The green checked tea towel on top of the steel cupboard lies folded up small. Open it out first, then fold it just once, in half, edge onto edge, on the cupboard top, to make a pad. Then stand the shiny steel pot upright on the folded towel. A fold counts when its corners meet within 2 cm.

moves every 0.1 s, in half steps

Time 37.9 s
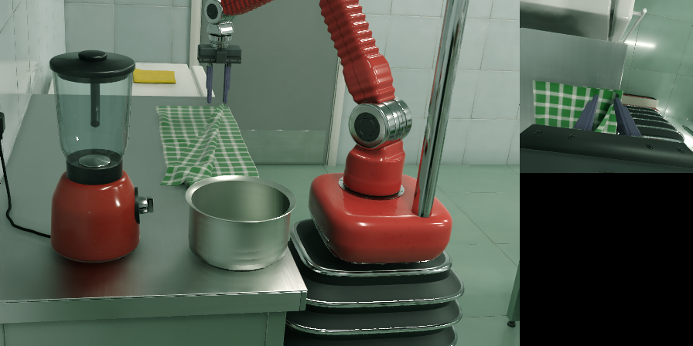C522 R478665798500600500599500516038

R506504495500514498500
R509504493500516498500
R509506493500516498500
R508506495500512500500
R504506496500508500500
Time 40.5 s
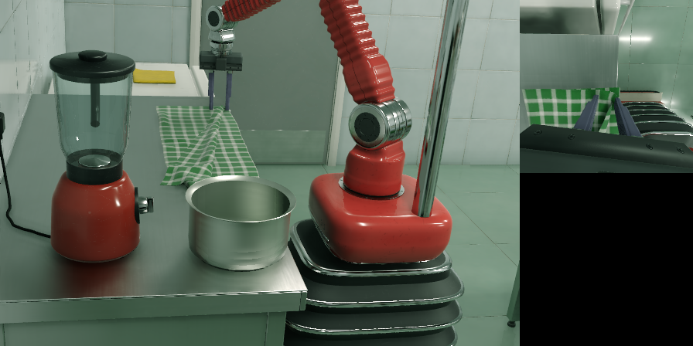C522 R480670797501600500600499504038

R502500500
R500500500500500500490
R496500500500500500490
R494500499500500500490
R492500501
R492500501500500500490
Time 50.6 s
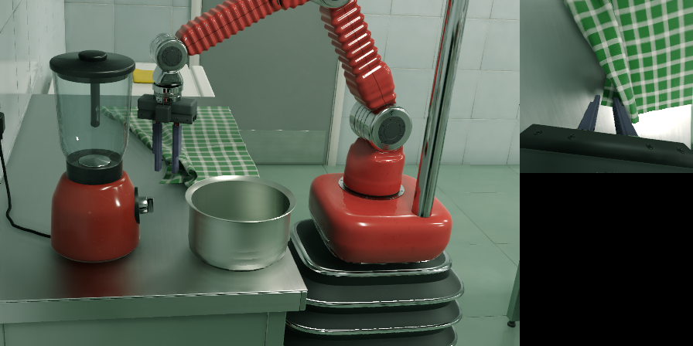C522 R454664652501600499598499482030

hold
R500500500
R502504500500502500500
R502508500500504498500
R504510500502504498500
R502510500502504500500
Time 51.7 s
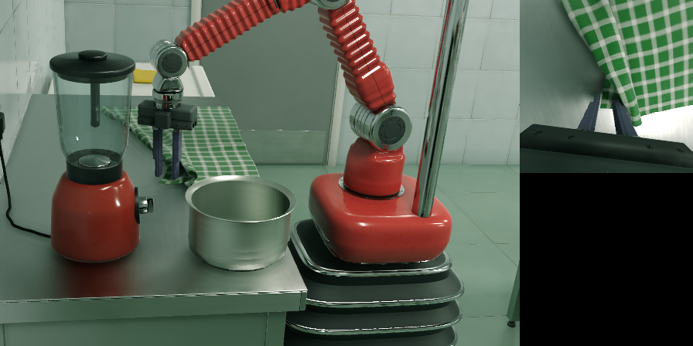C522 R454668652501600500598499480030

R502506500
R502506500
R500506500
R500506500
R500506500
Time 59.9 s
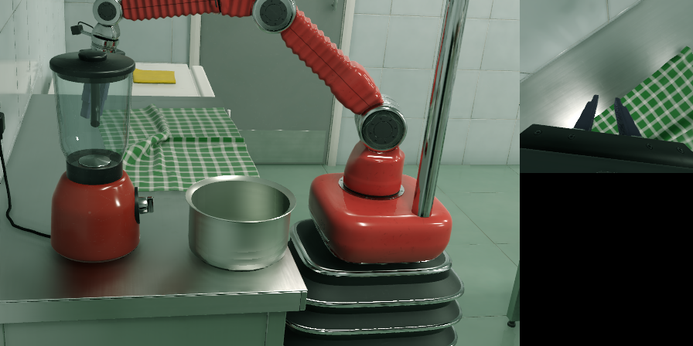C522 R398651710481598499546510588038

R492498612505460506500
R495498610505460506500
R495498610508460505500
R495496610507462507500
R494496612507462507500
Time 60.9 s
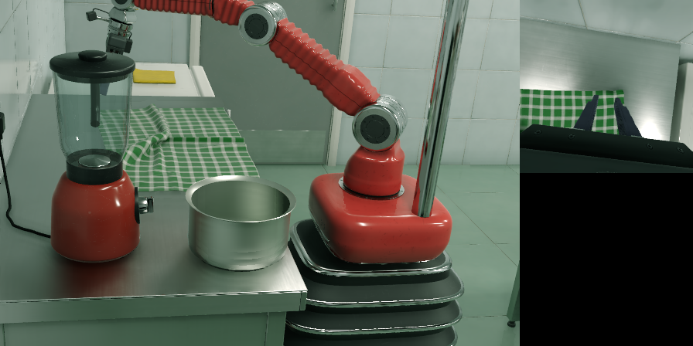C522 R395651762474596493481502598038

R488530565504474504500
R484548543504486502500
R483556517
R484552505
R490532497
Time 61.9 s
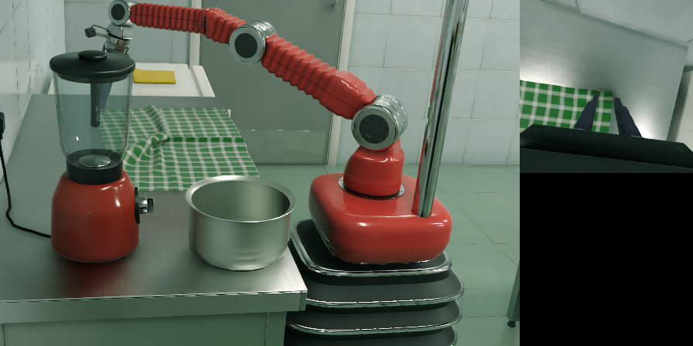C522 R391665772474596491468500595038

R509504507496494500500
R508504505498494500500
R506506503
R504506500500498500500
R502506500
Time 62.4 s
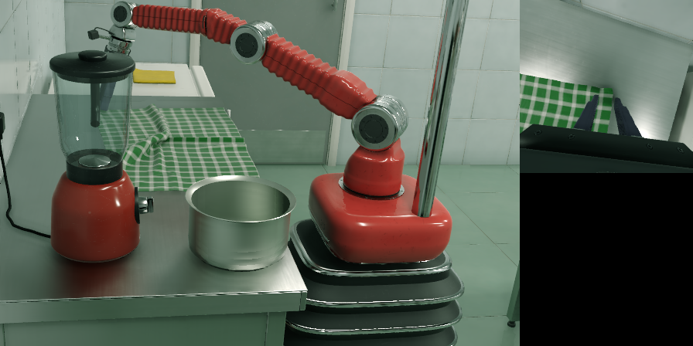C522 R393667772474596489465501594038

R500504500
R500504500
R500506500
R500504500
R502504500
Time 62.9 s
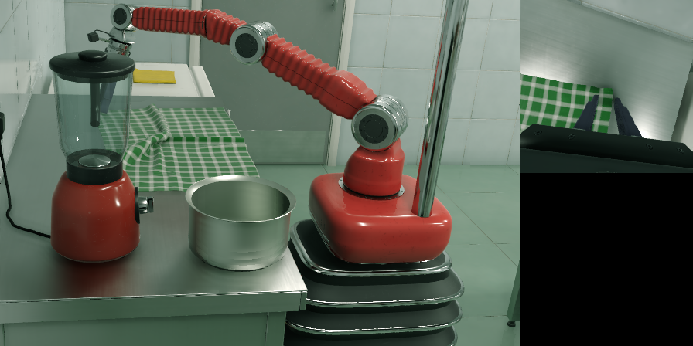C522 R393668773474596489465501594038

R502506498
R502506500
R500506500
R500498500
hold
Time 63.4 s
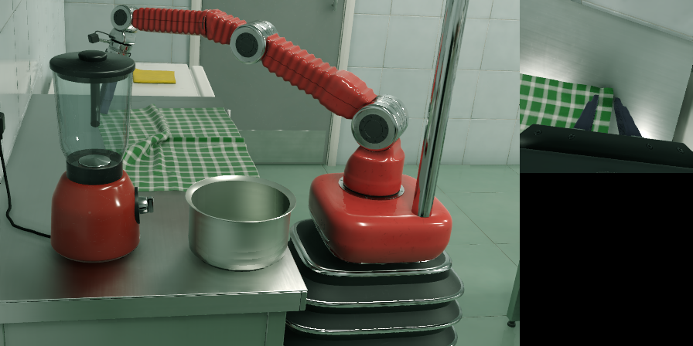C522 R393669772474596489465501594038

hold
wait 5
R502500500500498498500
hold
R502500498500500500493
R502500496
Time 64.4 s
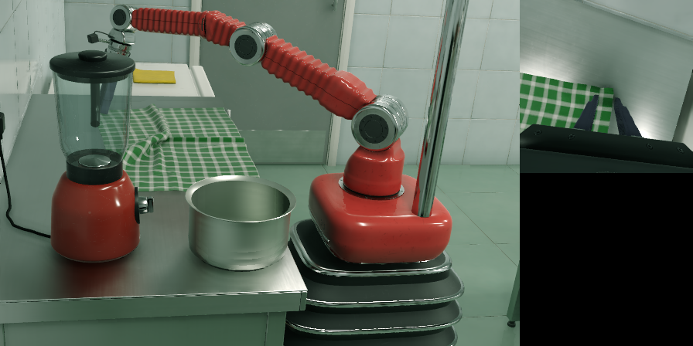C522 R393669772475596489464502593038

R503500492500500500486
R503498492
R503498492500500500490
R503498492
R503500490500500500492
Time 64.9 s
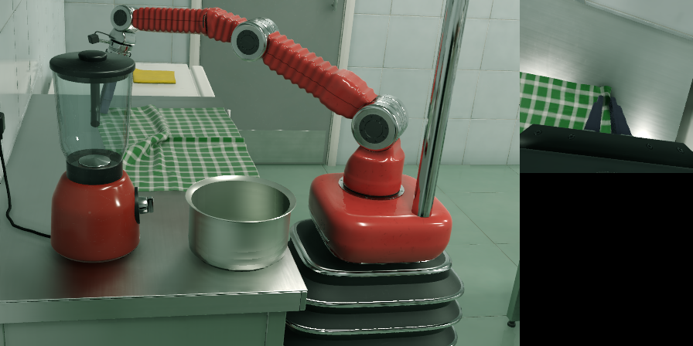C522 R394669771475596489464502593017

R505500490
R505498492500500500495
R505498492
R503500494
hold
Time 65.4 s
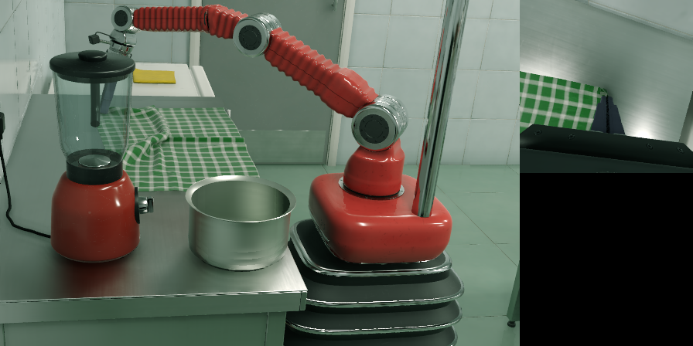C522 R394669768475596489464502593002

hold
R502498500
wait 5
R500476504510502499500
R497450510520504498500
R495424514528508498500
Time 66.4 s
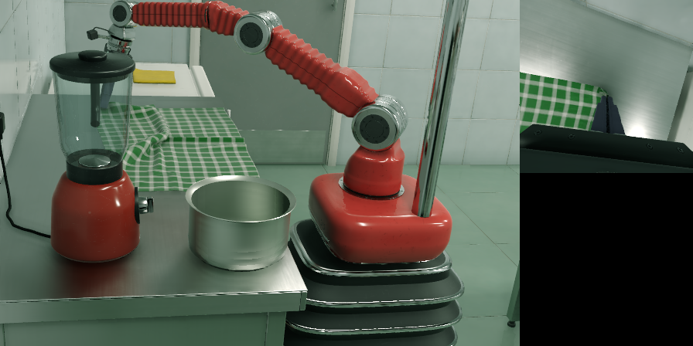C522 R394663770476597497466494594002

R492416519530508501500
R486408525523508508500
R477408532517508517500
R462426541512508527500
R448452546509508531500
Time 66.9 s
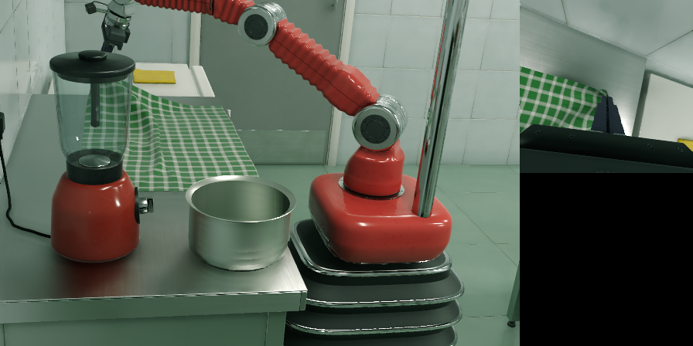C522 R388643777464592515475475594002

R442508543506508525500
R447550532504508518500
R456584518501506510500
R467586511499504506500
R477580506498504504500
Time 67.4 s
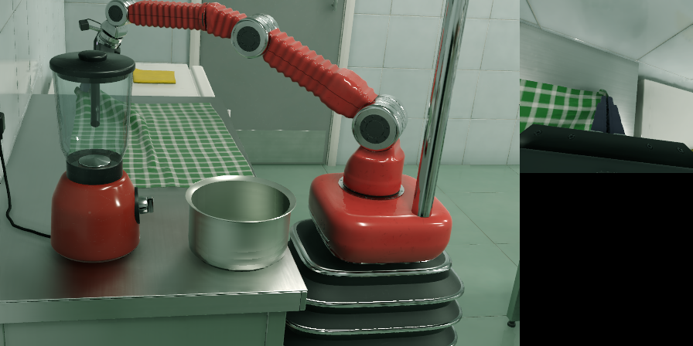C522 R377659783455587518483472594002

R486560501
R494532499
R498512500500500500490
hold
hold
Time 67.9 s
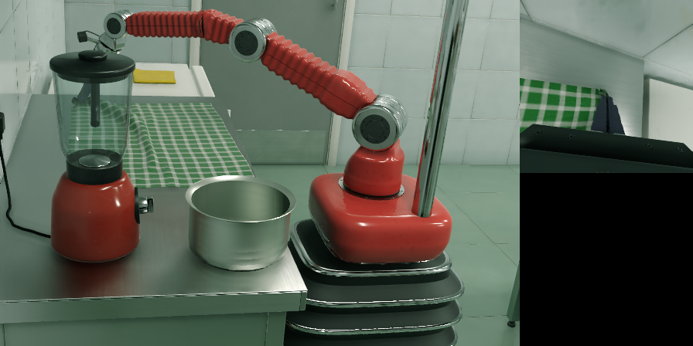C522 R375665783454587518484472595002

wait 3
R488498497502500504500
R476498494503500508500
R468498493503500512500
R472496494503500512500
R482496496
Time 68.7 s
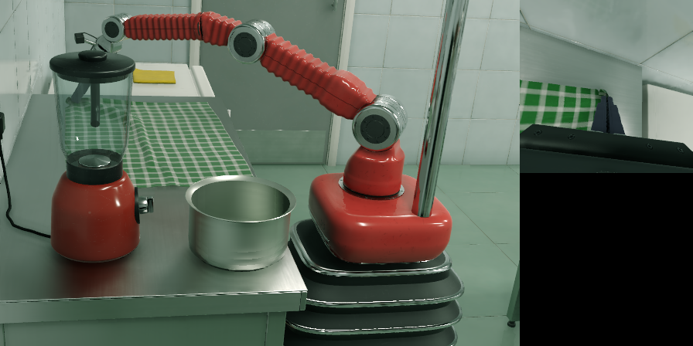C522 R370665782449584520486469594002

hold
hold
hold
R500494504500500500522
R499494506500500500540
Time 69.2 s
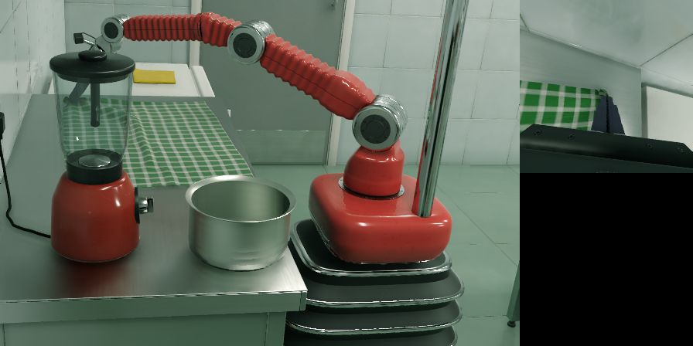C522 R369665782448583520486469594002

R499492508500500500540
R499490508500502500540
R499488510500502500540
R499484508500500500534
R499466506502500502500
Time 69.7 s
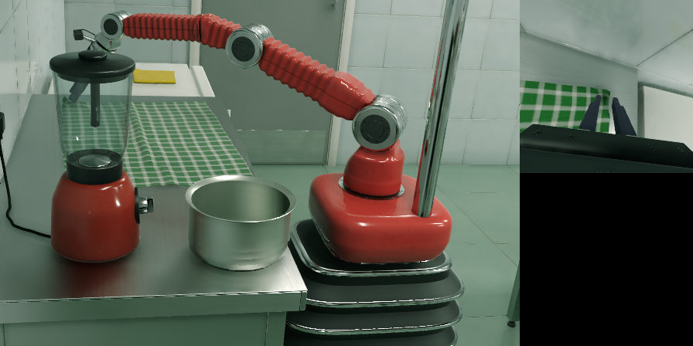C522 R369662784448583520486469594032

R502442500502500504510
R517430493502496504500
R533436485504490500500
R554454477504480494500
R569476468505470488500
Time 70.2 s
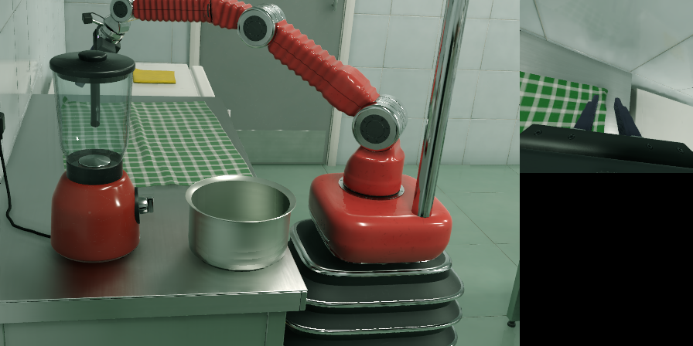C522 R376649781447583517477466591038

R583494463505466486500
R590498460507464485500
R594500458507464485500
R594500458506464482500
R594502458506464482500
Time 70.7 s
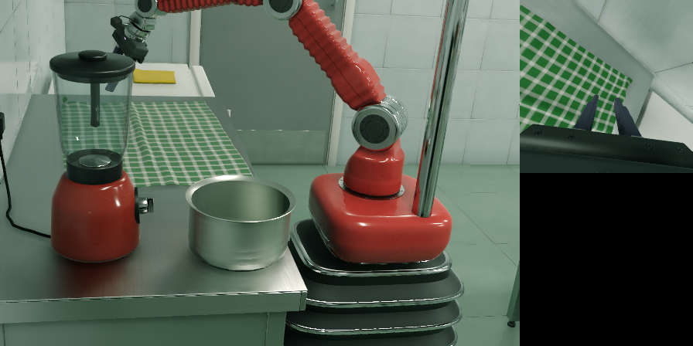C522 R399649771453588507447465577038

R594502458506464482500
R594502458505464484500
R594500460505464484500
R594500460505464484500
R594500460506464482500
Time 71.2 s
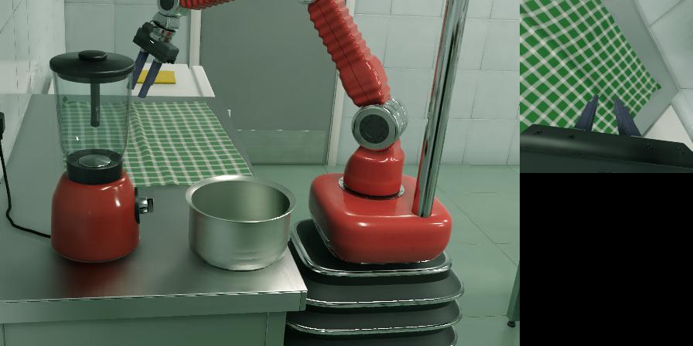C522 R422650760464593500422470555038

R596502460506464482500
R596502460508464483500
R596500462507464485500
R594498462505464484500
R594500462505464484500
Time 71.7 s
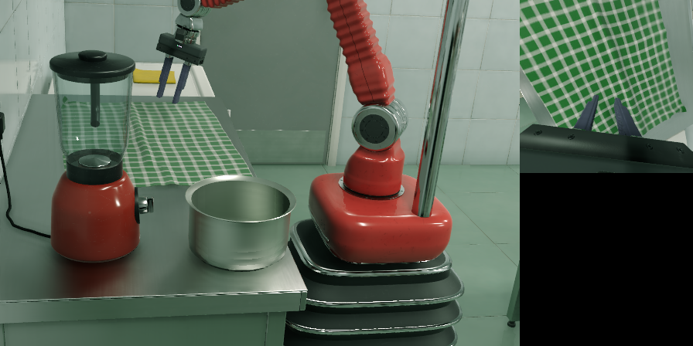C522 R446651751477597496406479526038

R594500460506464482500
R594500462508464483500
R596500462508464483500
R596500462505464484500
R593500464505466484500
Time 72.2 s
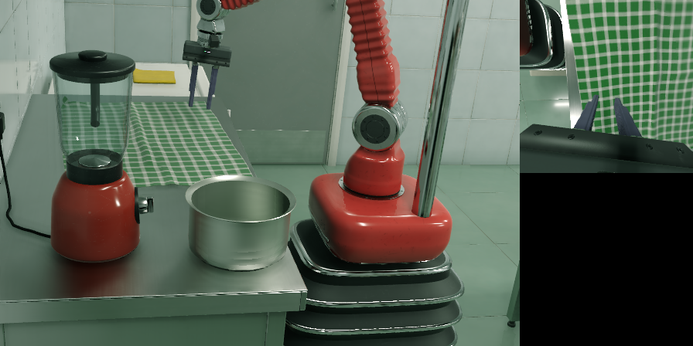C522 R469652741491600497401491494038

R583504469505466484500
R571512472505468484500
R554532479505478488500
R539550485503490494500
R521558492
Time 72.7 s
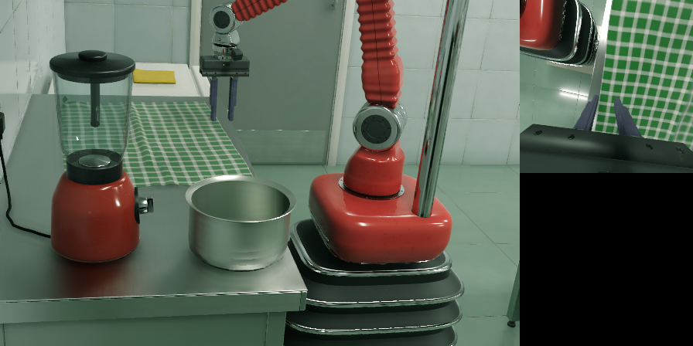C522 R484660735500600501403500475038

R506554497
R500534500
hold
hold
hold
R500500500
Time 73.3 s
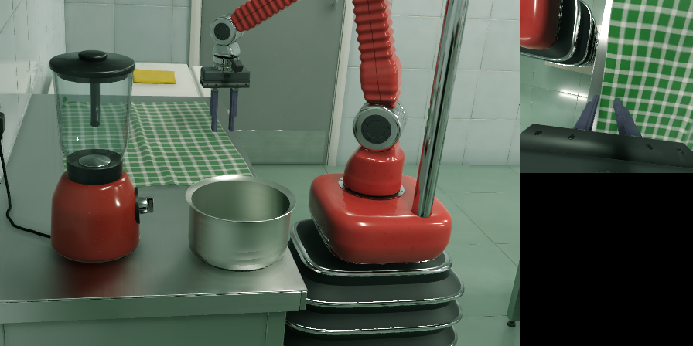C522 R484666735500600500403500475038

R498504502498498502500
R498506502498498504500
R500506502
R500506502
R500506502
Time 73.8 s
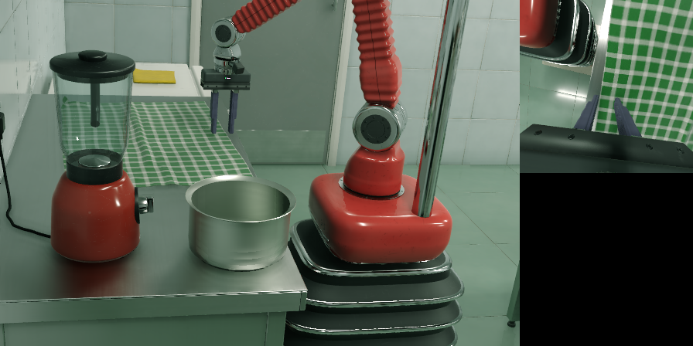C522 R484667736498600499403498474038

R500504500
R502504500
R502506500
R502506500
R500506500
